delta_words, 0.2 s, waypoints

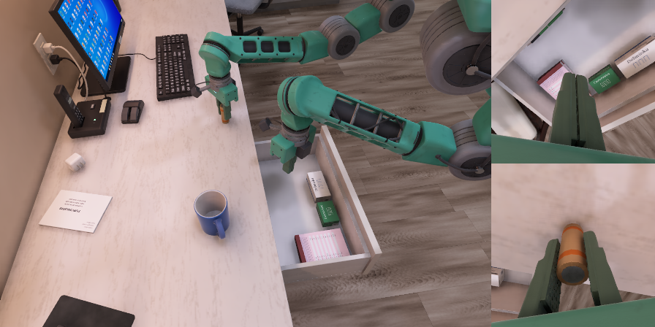R -103 702 787, 0 100 0, -60 0 80, 24. L 79 663 514, -7 100 -5, 74 8 67, 0. Base. Camera 899, -4 77 64, 100 5 0

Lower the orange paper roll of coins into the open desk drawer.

R right 6 up 28 near 4 tipaway 0 close 24 L right 22 down 7 away 13 cw 5
